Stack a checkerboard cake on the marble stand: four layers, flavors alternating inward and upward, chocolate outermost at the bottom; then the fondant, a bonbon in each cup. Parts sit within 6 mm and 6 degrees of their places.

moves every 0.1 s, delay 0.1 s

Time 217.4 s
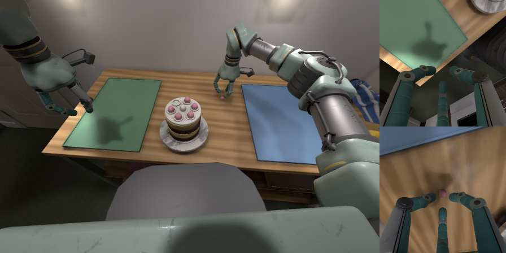C555 R545617389500600500428500431037t500473646i523513647m477513646e584557330 L423577323500600500596500471032t500524647i521488646m479488647e372526275

R502523499
R502520499
R501514499e494515500
R501507499e495511500
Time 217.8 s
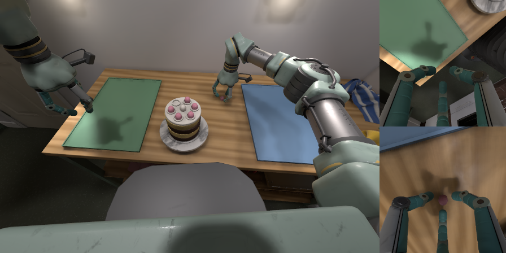C555 R546625389500600500428500431042t500471646i525514647m475514646e583562329 L423577323500600500596500471032t500524647i521488646m479488647e372526275

Re495506501
hold
hold
hold
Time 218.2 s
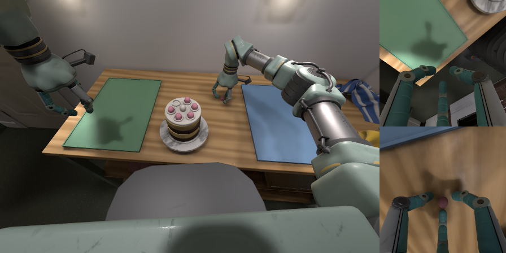C555 R546626389500600500428500431042t500471646i525514647m475514646e583563329 L423577323500600500596500471032t500524647i521488646m479488647e372526275

Rt500503500i496498500m503498500
Rt500511500i489494500m510494500
hold
Rt500511500i495497500m509495500
Rt500504501i496497500
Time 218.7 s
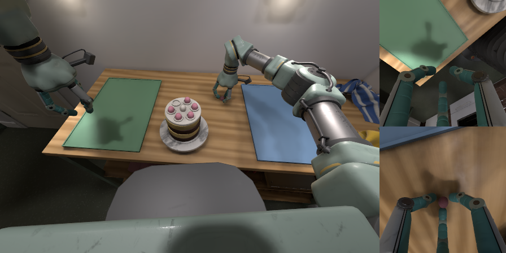C555 R546626389500600500428500431023t500480646i516510647m483510647e583563329 L423577323500600500596500471032t500524647i521488646m479488647e372526275

Rt500499500i498499499m501499499
Rt500502498i492496497m506497497
Rt500507496i488493494m510494494
R501497499t500510495i486492492m513493493
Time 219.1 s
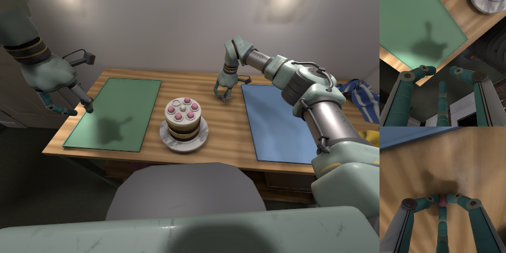C555 R546626390500600500428500431018t500482646i515508647m485508646e583563329 L423577323500600500596500471032t500524647i521488646m479488647e372526275

R500492499t500511495i484491490m516492491
R499483499t500512495i483491490m516492491
R498467497t500512494i483491489m517492490
R496453495500501500500t500512494i482490489m517491490
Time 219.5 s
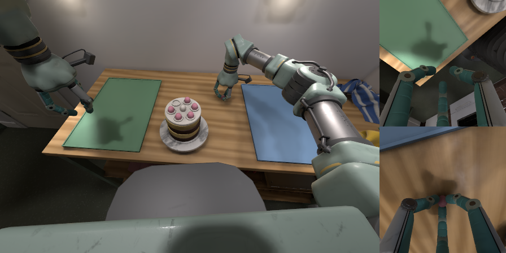C555 R545623390500600500428500431015t500484645i513507646m486507645e583561330 L423577323500600500596500471032t500524647i521488646m479488647e372526275

R492441491
R486437486
R478437479500501500500
R471440474
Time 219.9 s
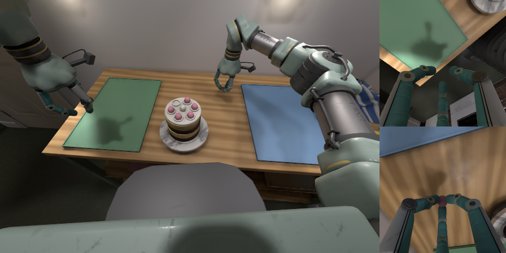C555 R542605387500600500427500431015t500484645i513507646m486507645e584549330 L423577323500600500596500471032t500524647i521488646m479488647e372526275

R465445469499502500500
R461450465499502500500
R457458461
R454464459500502500500
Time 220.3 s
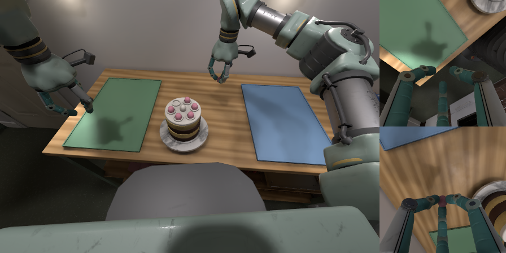C555 R533589379500600500426500433015t500484645i513507646m486507645e582541330 L423577323500600500596500471032t500524647i521488646m479488647e372526275

R453469457
R452470456500502501500e474490504
R451472455
R450475455499502501500
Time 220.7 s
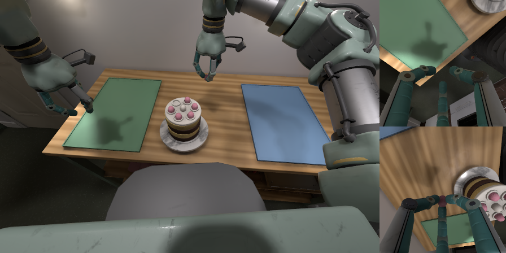C555 R517578365501600500425501434015t500484645i513507646m486507645e576534330 L423577323500600500596500471032t500524647i521488646m479488647e372526275

R449481454499502500500i483491490m517492490
R450490454
R456506460500501500500
R466521468
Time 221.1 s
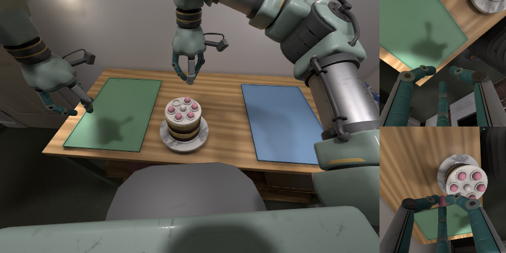C555 R500571350500600500423500436015t500484645i513507646m486507645e565532331 L423577323500600500596500471032t500524647i521488646m479488647e373526275

R480530480500502501500
R491530490
R499522496
R501513498
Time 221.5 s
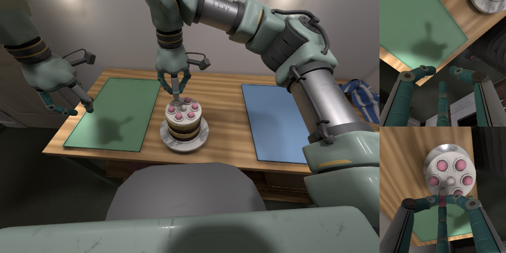C555 R491579342500600500422500437015t500484645i513507646m486507645e559539333 L423577324500600500596500471032t500524647i521488646m479488647e373526276

hold
R501501499
hold
hold
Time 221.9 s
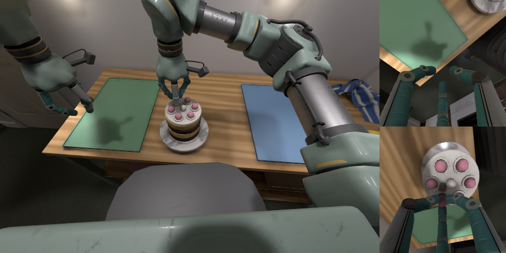C555 R491583342500600500422500437015t500484645i513507646m486507645e559542333 L423577323500600500596500471032t500524647i521488646m479488647e373526275

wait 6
R501500499
R501502499
R501504500
R501505500
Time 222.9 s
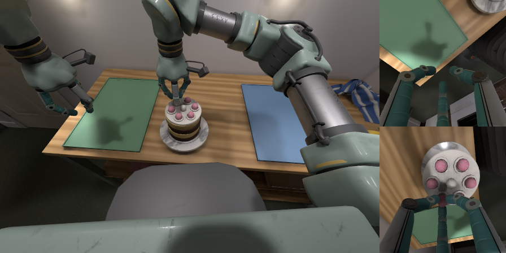C555 R491583342500600500422500437015t500484645i513507646m486507645e559542333 L423577323500600500596500471032t500524647i521488646m479488647e373526275

R501505500m518493490
R501505499
R501505499
R501505499
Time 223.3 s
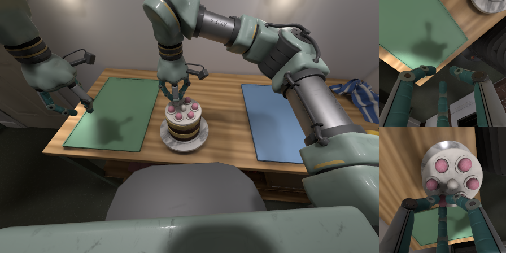C555 R491585342500600500422500437014t500484645i513507646m487507645e559543333 L423577323500600500596500471032t500524647i521488646m479488647e373526275

R501504499
R501499499
hold
hold
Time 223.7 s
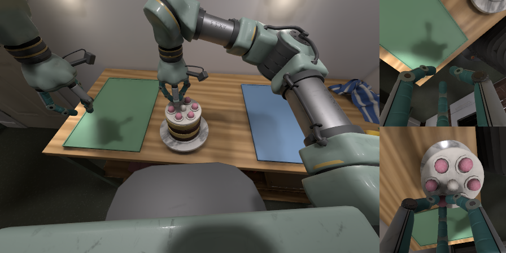C555 R491586342500600500422500437014t500484645i513507645m487507645e559544333 L423577324500600500596500471032t500524647i521488646m479488647e373526276

hold
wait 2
R501498499t500510495i484493491m516492491
Rt500505498i492497496m507496496
R501497498t500499500i501500500m500501500
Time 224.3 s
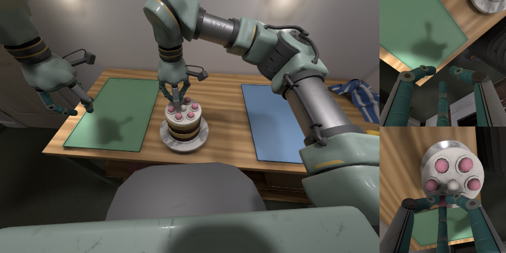C555 R491586342500600500422500437014t500484645i513507646m487507645e559544333 L423577324500600500596500471032t500524647i521488646m479488647e373526275

R501496498t500498500i502501500m499501500
R501491498t500497500i502501500m498502500
R503485499t500497500i502501500m498501500
R511476501t500498500i503502500m498501500
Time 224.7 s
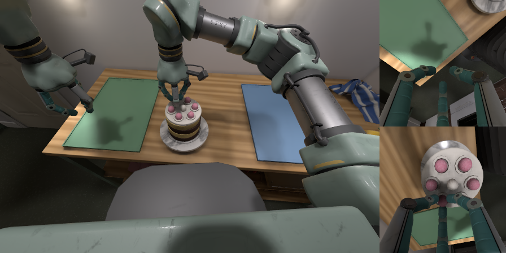C555 R491585342500600500422500437020t500481646i515508646m485509646e559542333 L423577323500600500596500471032t500524647i521488646m479488647e373526275

R523470503t500498500m497502500
R540471506t500498501m497502501
R554478509i502501501
R563486511
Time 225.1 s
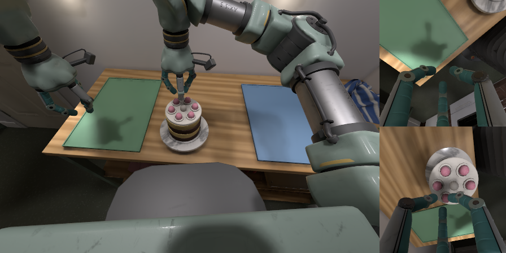C555 R497577343500600500422500437025t500479646i518510646m482510646e564537332 L423577323500600500596500471032t500524647i521488646m479488647e373526275

R566493512t500499500
R565497511
R562499510500500499500i500501500
R555499509
